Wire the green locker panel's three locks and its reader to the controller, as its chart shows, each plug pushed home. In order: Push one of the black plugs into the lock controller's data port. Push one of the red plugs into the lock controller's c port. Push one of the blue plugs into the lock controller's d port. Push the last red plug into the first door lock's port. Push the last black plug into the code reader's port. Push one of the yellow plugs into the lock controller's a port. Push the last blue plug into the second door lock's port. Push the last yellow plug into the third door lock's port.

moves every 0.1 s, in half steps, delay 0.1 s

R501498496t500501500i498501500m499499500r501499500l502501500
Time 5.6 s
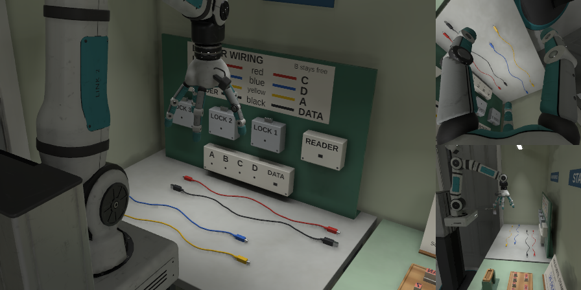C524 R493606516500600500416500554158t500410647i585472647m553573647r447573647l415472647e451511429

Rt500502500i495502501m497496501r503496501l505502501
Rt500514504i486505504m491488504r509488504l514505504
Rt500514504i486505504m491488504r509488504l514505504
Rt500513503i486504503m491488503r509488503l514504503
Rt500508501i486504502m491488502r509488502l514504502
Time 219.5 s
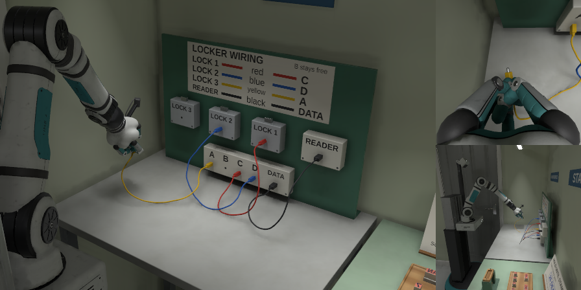C524 R436661605525573563512563423009t500520621i479506583m505514644r498501636l511514600e412551486

R553464535499548504500
R553464535497548507500
R552468542498542512500
R556474550498534512500
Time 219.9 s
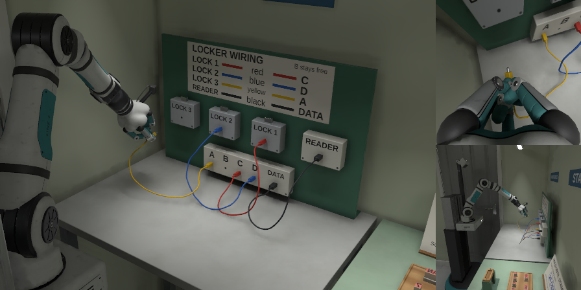C524 R449654613543575549481561423009t500520620i479506583m505514644r498501636l511514600e413556494

R553480551498522510500
R545484550500512506500
R535486542501506503500
R527492530
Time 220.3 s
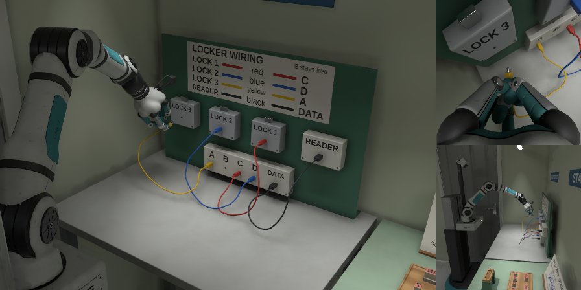C524 R461649626545580539462557427009t500520621i479506583m505514644r498501636l511514600e418567506

R517496517
hold
R503496499503500499500
R501498498
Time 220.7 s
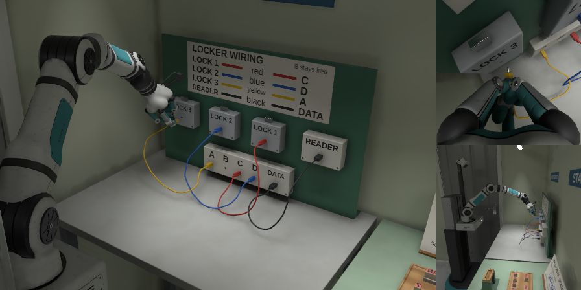C524 R464649630546580539462557428009t500520621i479506583m505514644r498501636l511514600e419569508

hold
hold
hold
R489496479
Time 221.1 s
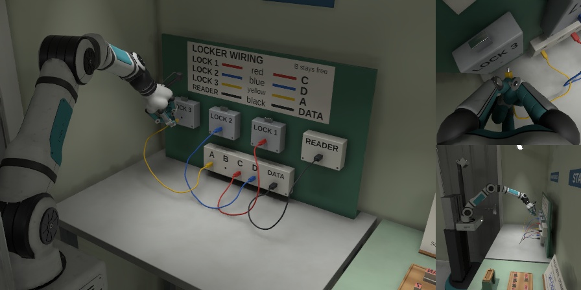C524 R464649630546579540462558428009t500520620i479506583m505514644r498501636l511514600e419569508

R478498462
R469516452503500499500
R469542454508502497500
R481568467514502497500
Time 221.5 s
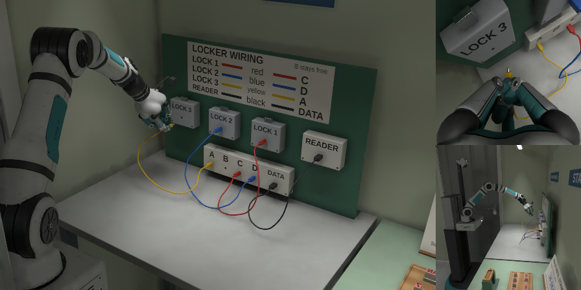C524 R458654621547578542462561430009t500520621i479506583m505514644r498501636l511514600e416563502

R492586482515500499500
R496592488515498506500
R496590488515496512500
R498582489512496513500
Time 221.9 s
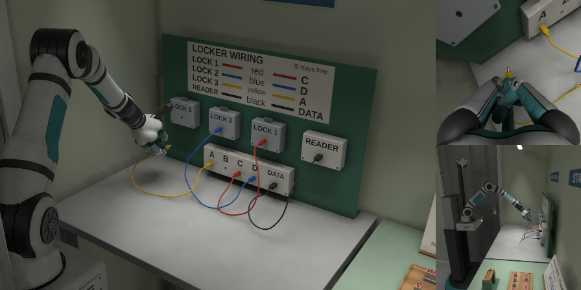C524 R456674618544574551461567437009t500520620i479506583m505514644r498501636l511514600e417566505

R500570494508498512500
R501552498505500508500
R499536497
R500524496
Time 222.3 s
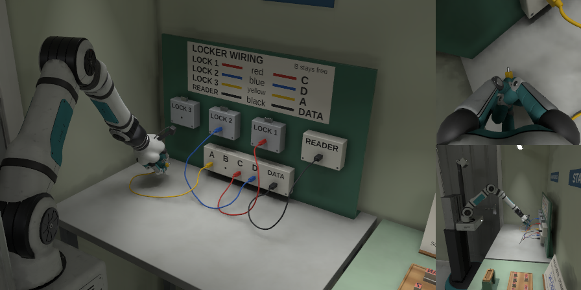C524 R456687618539574554457567439009t500520621i479506583m505514644r498501636l511514600e419571510

R500518496
R500510496
hold
hold
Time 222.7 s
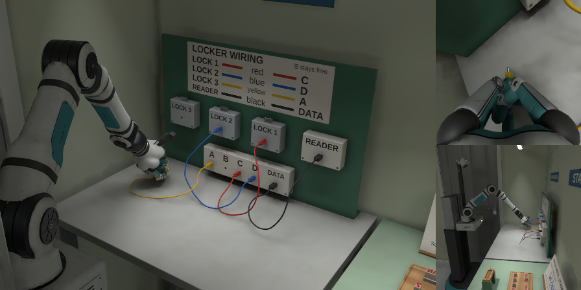C524 R456690618539574554457567439009t500520621i479506583m505514644r498501636l511514600e419572511

hold
Rt500507489m504505500r496505501
Rt500507487
Rt500507486
Rm504505499r497505500
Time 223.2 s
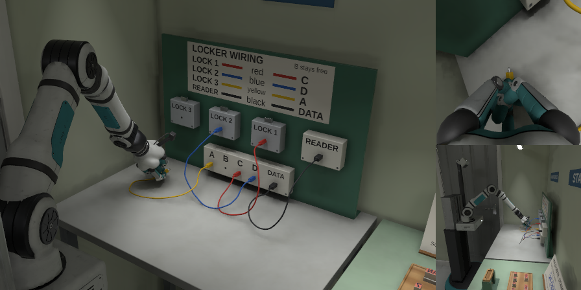C524 R456690618539574554457567439014t500520621i479506583m508517643r495505636l511514600e419572511

Rt500507489m506505501r495509505
Rm506504503r493510507
Rr493510506
Rm502500502r494508505
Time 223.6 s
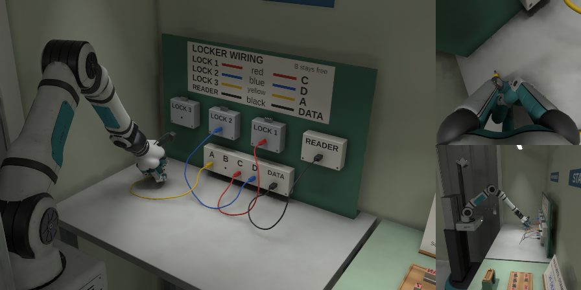C524 R456690618539574554457567439025t500520621i479506583m513522644r491512640l511514600e419572511

Rt500507487r496506504
Rt500507486
hold
Rt500507489
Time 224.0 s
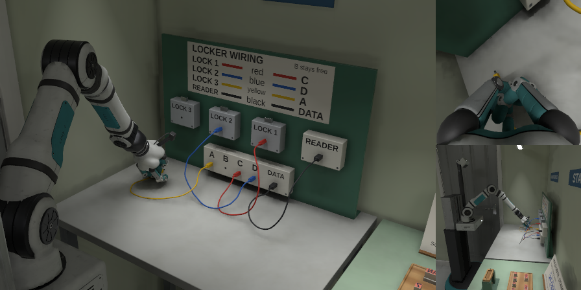C524 R456690618539574554457567439032t500520620i479506583m515522646r485521646l511514600e419572511

R501494498
R500484496
R497472490t500507488
R487466478t500507487
R477470465t500507486
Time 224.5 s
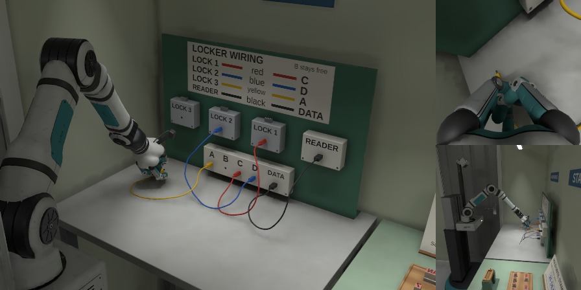C524 R455686617539574554457567439032t500520621i479506583m515522646r485521646l511514600e418568508

R478478468
R485486477t500507489
R494494487
R500496496
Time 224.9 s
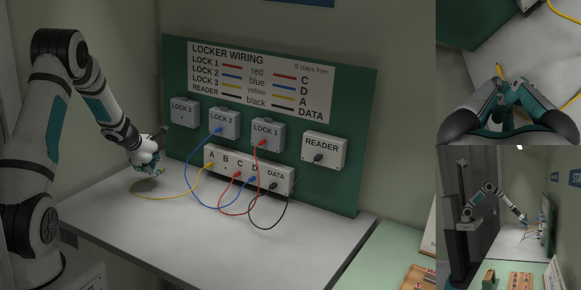C524 R451682611539574554457567439032t500520620i479506583m515522646r485521646l511514600e416565504

Rt500507488
Rt500507487
Rt500507486
Rt500508484
Rt500508485
Rt500507488
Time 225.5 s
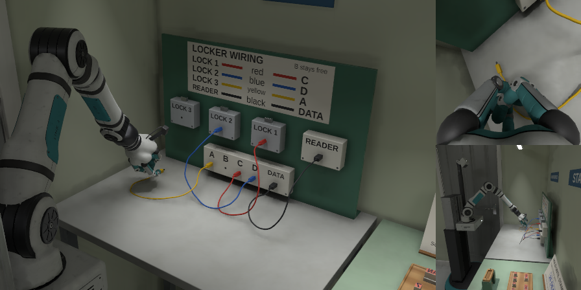C524 R451682611539574554457567439032t500520621i479506583m515522646r485521646l511514600e416564504

Rt500507489
hold
R498498499
R495498509500502500500t500507487
R488498521500506500500t500508486
R483498532500510500500
R480498540503510499500t500507489
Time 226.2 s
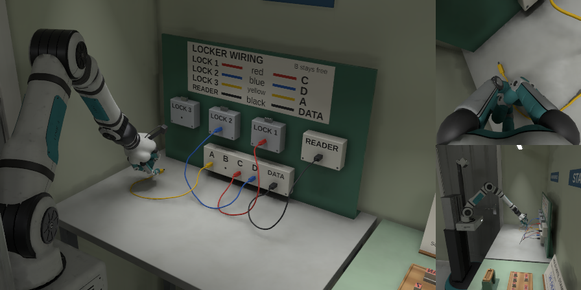C524 R450682614540574553456567440032t500520620i479506583m515522646r485521646l511514600e415566505

R483498532502510501500
R488498521499508502500
R494498510
Rt500507487
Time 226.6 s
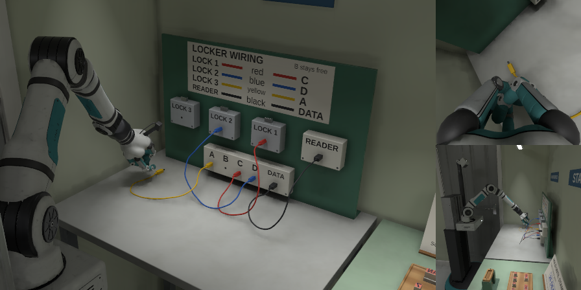C524 R446682621544575550451567444032t500520621i479506583m515522646r485521646l511514600e413570510

Rt500508485
Rt500508486
Rt500507489
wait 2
R508504507
R516512519t500507487
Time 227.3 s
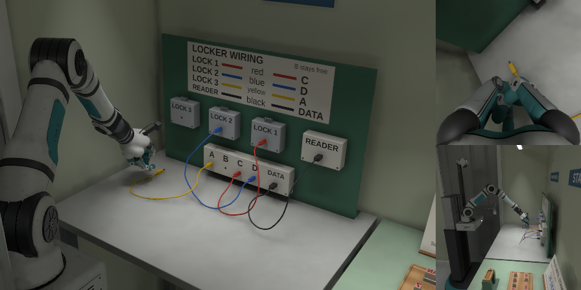C524 R446682621544575550451567444032t500520621i479506583m515522646r485521646l511514600e412571511

R522520521t500507485
R522520519501500498500t500508486
R515520510t500507489
R506520502
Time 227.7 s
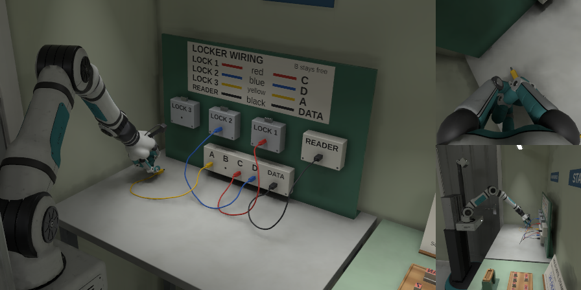C524 R450687627544574550451567444032t500520620i479506583m515522646r485521646l511514600e415577515

R502518501
R500514500t500507488
Rt500507487
Rt500508485
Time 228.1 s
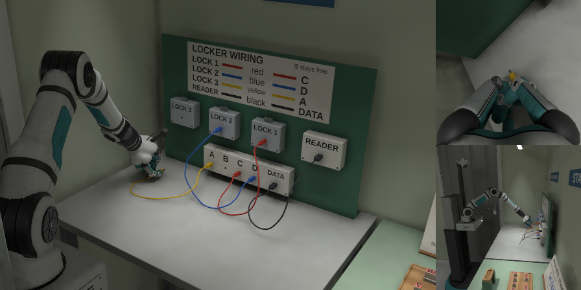C524 R451691627544574550451567444032t500520621i479506583m515522646r485521646l511514600e415579517

Rt500508486
Rt500507489
Rm497495500r504495500
Rm495493499r505493499
Rt500507488m494491497r506492496
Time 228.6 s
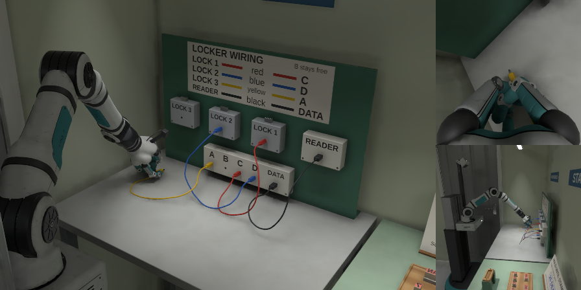C524 R450691627544574550452567444029t500520621i479506583m514520647r486519647l511514600e415579517

Rt500507487m493491495r507491495
Rt500508485m492490493r508490493
Rt500508486m491491493r509492493
Rt500507489m490492493r511494493
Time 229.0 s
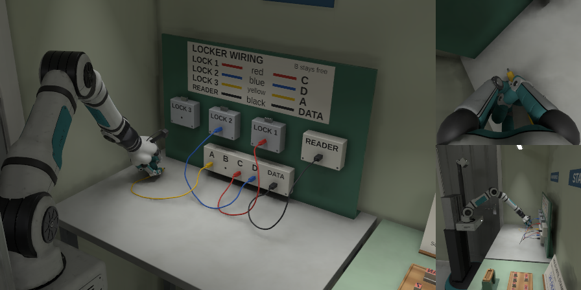C524 R450691627544574550452567444017t500520620i479506583m511511643r489508642l511514600e415579517

Rm487495493
Rr507502499
Rm490494493r501507504
hold
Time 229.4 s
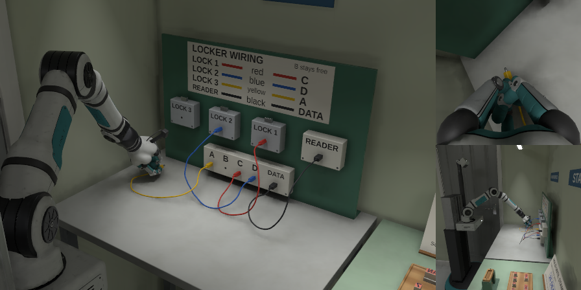C524 R450691627544574550452567444009t500520621i479506583m507512643r496501635l511514600e415579517

hold
Rt500508486m498498497r497504504
Rt500507489m504505499r496505500
Rr497505500
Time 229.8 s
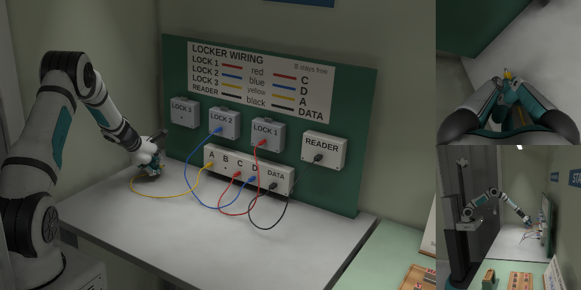C524 R450691627544574550452567444012t500520621i479506583m507513643r494502637l511514600e415579517

Rm504505499r498506500
Rm505505500r497508502
Rt500507487m506506503r495511506
Rt500507486m504503503r494511506
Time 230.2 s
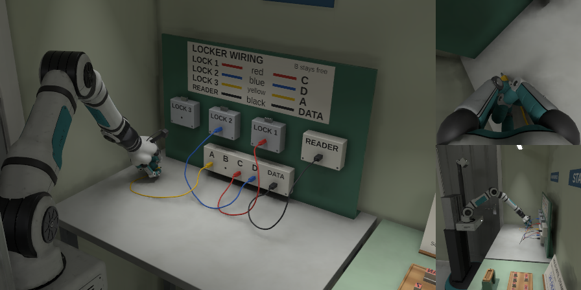C524 R450691627544574550452567444021t500520622i479506583m512519642r491510638l511514600e415579517

Rm501500502r496508505
Rt500507489m500500502r497506504
Rm500500502r497507504
Rr497509505
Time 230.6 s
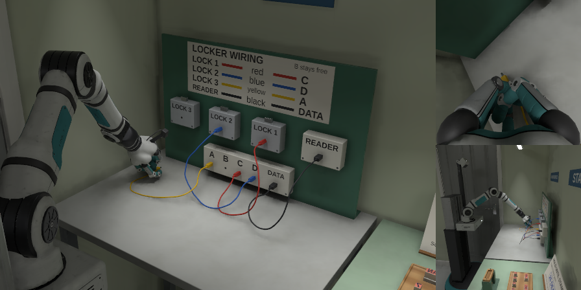C524 R450691627544574550452567444028t500520621i479506583m515521645r487516642l511514600e415579517

Rt500507488r496511504
Rt500507487r495512504
R501500496t500508486r495513505
R498488493t500508484
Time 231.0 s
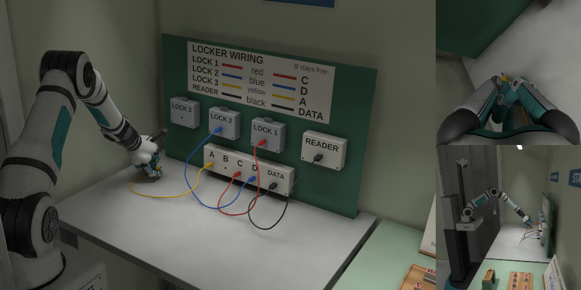C524 R450690627544574550451567444030t500520621i479506583m515522646r487518643l511514600e415579516

R496474488t500508485r495510504
R486466480t500507489r495506503
R479462472r499497501
R479470472r501494500
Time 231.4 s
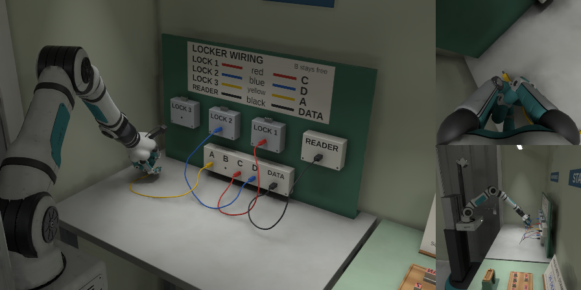C524 R449686625544574550452567444037t500520620i479506583m515522646r482529647l511514600e414575514

R486478480t500507488r503493499
R494490489t500507487
Rt500508485
Rt500508486
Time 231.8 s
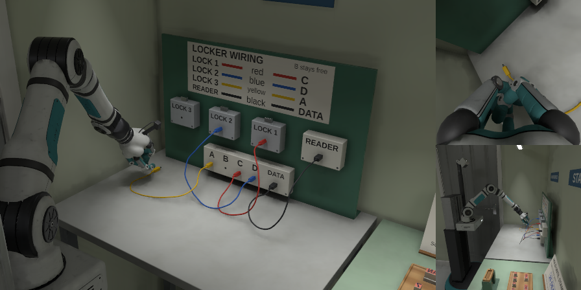C524 R445681621544574550452567444033t500520621i479506583m515522646r484522647l511514600e412570510

Rt500507489
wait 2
Rt500507488
Rt500507487
Rt500508485
Rt500508486
R502498501t500507489
R509506510502498501500
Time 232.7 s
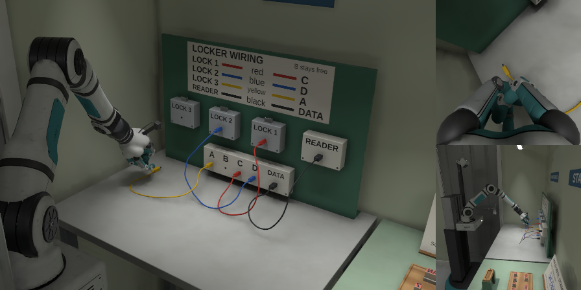C524 R445681621544574550452567444033t500520620i479506583m515522646r484522647l511514600e412570510

R515514521502496501500
R522518526500494500500t500507488
R523520524500494500500t500507487
R515522517502494501500t500508485
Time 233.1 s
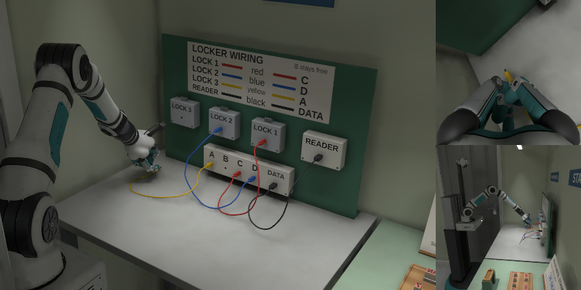C524 R450686627542574552453567442033t500520621i479506583m515522646r484522647l511514600e415576514

R505520508t500508486
R504518501t500507489
R503512499500500500500
Rr499503501
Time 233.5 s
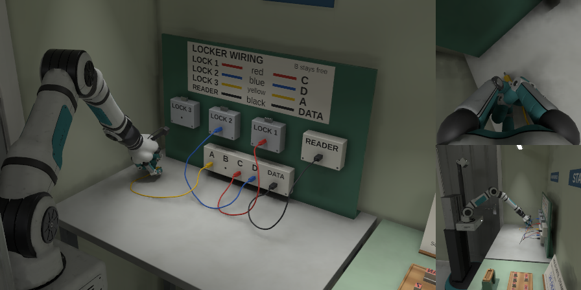C524 R450689628541574553454567442031t500520621i479506583m515522646r485518645l511514600e416578516

R503506499t500507488r498507502
Rt500507487r497512504
Rt500508485r497514504
R502500494t500508486r498515504
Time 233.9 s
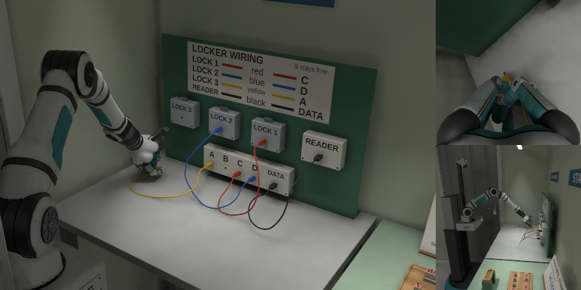C524 R450690629541574553454567441030t500520621i479506583m515522646r486518644l511514600e416579516

R502488490t500507489r498516504
R498476484r499515504
R490468477r499510503
R481466471t500507488r499497500
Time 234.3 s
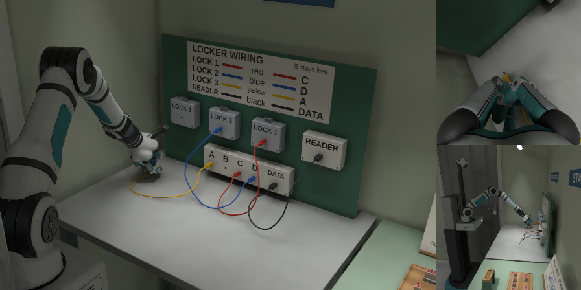C524 R449686626541574553454567441039t500520621i479506583m515522646r485533649l511514600e415575513

R480470469t500507487r499491499
R484478475t500508486r500490498
R492488486t500508484r501493498
R498496493r501496499
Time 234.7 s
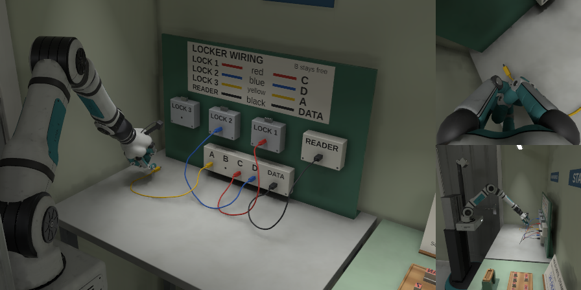C524 R446681621541574553454567442034t500520621i479506583m515522646r484523647l511514600e413570509

hold
Rt500507488
Rt500507489
hold
Rt500507488
Rt500507487
R502498501t500508486
R504504512
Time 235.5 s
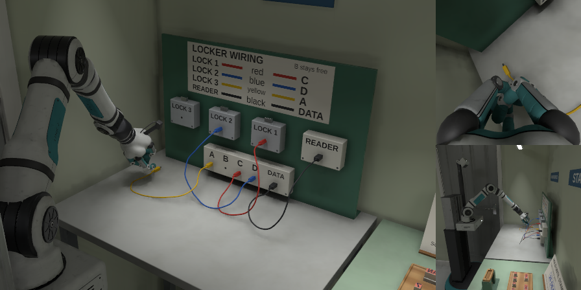C524 R446681621541574553454567441032t500520621i479506583m515522646r485522647l511514600e413570509

R507512522500498500500t500507489
R507518526
R507516526500498500500
R505516526502498501500
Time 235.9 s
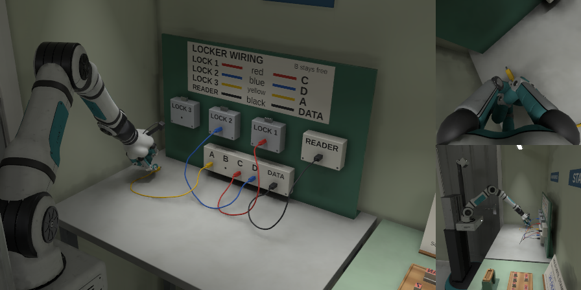C524 R447684627541574553455567441033t500520621i479506583m515522646r485522647l511514600e414574513

R505516521502498501500t500507487
R503518514t500508486
R500516506
R500516500t500507489
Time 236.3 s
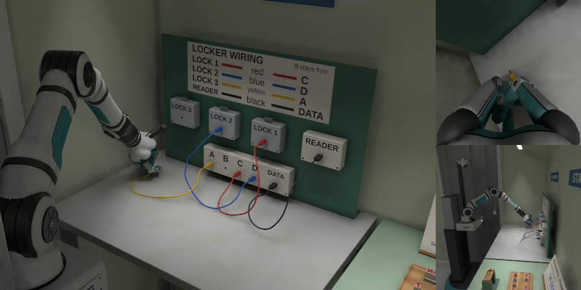C524 R448689631540574553455567441033t500520620i479506583m515522646r485522647l511514600e415579517

R499514497
hold
hold
R501498498t500507487
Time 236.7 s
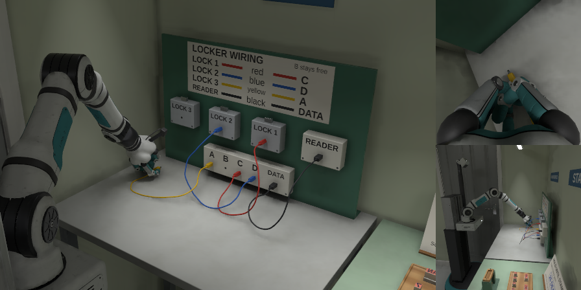C524 R448692631540574554455567441032t500520621i479506583m515522646r485522647l511514600e415581518

Rt500508486
R501498496
Rt500507489
R501498496
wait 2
Rt500507487m497495500r504495500
Rt500508486m494492497r506492497
Rm494491496r506491496
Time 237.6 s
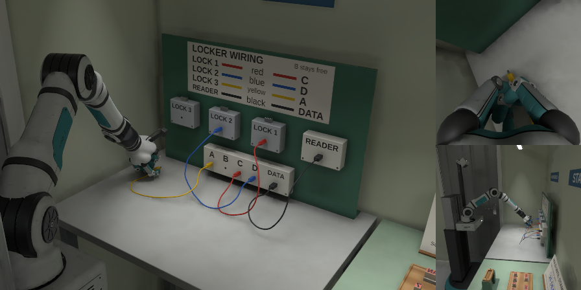C524 R448692631540574554455567441029t500520621i479506583m514520647r486519647l511514600e415581518

Rt500507489m493491495r507490494
Rm492492494r509491493
Rm490493494r511493493
Rm488495494r513495493
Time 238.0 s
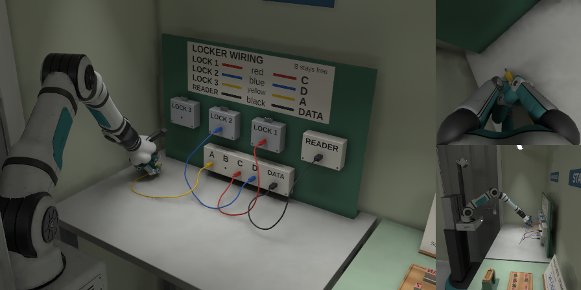C524 R448692631540574554455567441019t500520621i479506583m512511643r488511643l511514600e415581518

Rt500507487m487498495r514497494
Rt500508486m487499496
hold
hold
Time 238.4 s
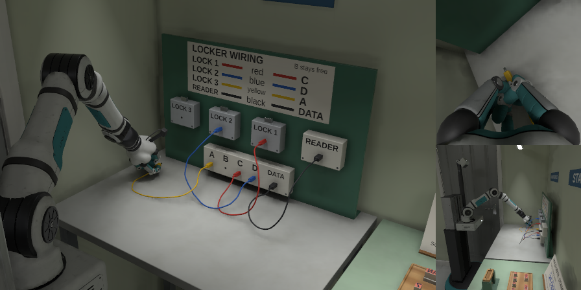C524 R448692631540574554455567441017t500520621i479506583m512509642r489509642l511514600e415581518

R501478496
R502456494
R505434487497500497500
R511418478492500493500
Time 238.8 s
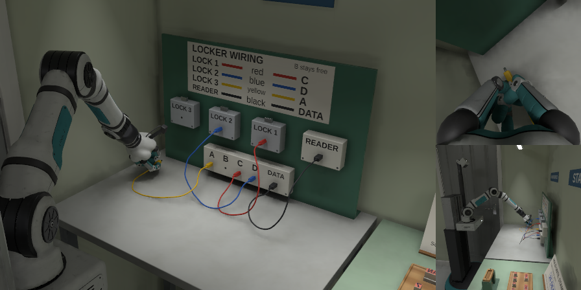C524 R448686630540574553456567440017t500520621i479506583m512509643r489509642l511514600e415576515

R515406472490500492500
R517406468488500491500
R519406467486500492500
R520410469485500494500
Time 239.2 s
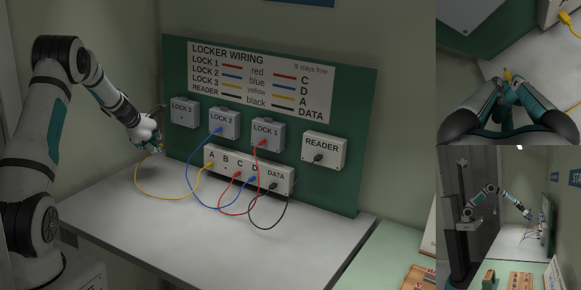C524 R452666624545575548460565435017t500520621i479506583m512509643r489509642l511514600e414566505

R528420483486500497500
R538432502489500500500
R541454520491500501500
R536474533
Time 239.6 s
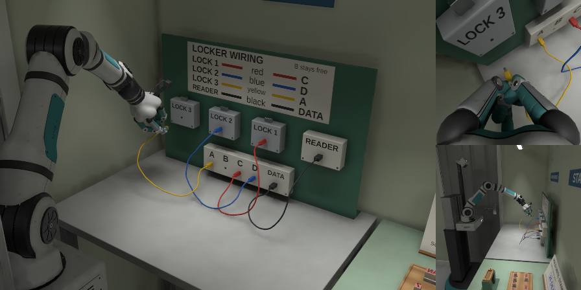C524 R457651622546579542462560430017t500520621i479506583m512509643r489509642l511514600e416563502

R528488532
R520494525503500499500
R511496511
hold
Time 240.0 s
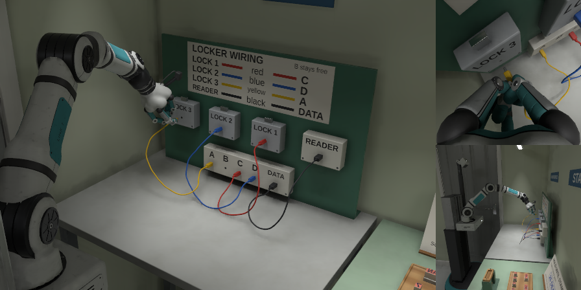C524 R464648629546579540462558428017t500520621i479506583m512509643r489509642l511514600e418568507

R501496498503500499500
hold
hold
hold
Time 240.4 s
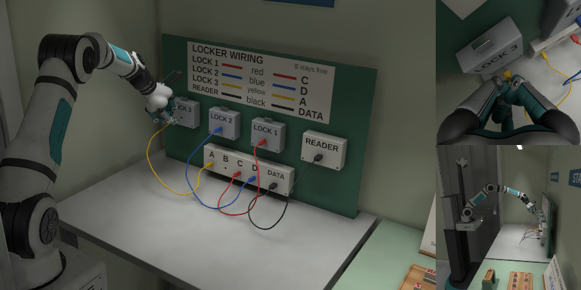C524 R464648630546579541462559429017t500520621i479506583m512509643r489509642l511514600e419568508

hold
R504500501499498502500
R506500507
R508500507
R507500505
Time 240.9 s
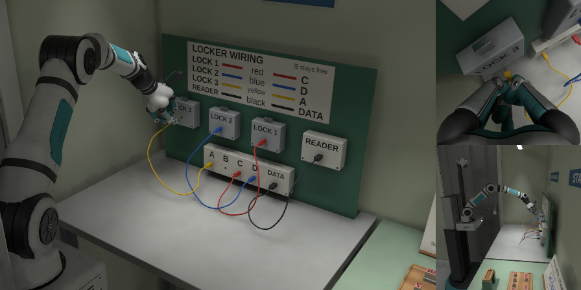C524 R465648631545579541462559428017t500520621i479506583m512509643r489509642l511514600e419569508

R505500504
R504498501
R506498502
R507498505500500500500
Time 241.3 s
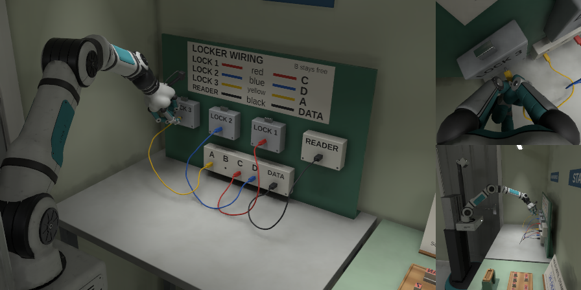C524 R466649632545579541462559428017t500520620i479506583m512509643r489508642l511514600e420571510

R506498507
R506498507
R505500504500500500500
hold
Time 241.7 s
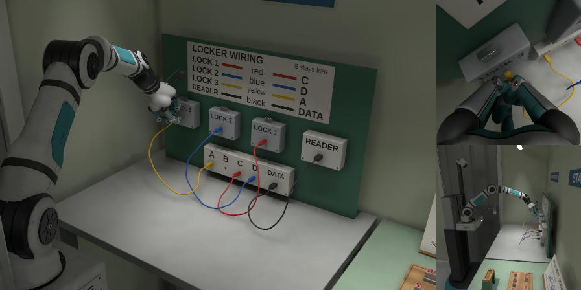C524 R466649633545580540462558428017t500520621i479506583m511511643r489509642l511514600e420573511

hold
Rt500507489m503505500r497505500
hold
Rm503505500r497505500
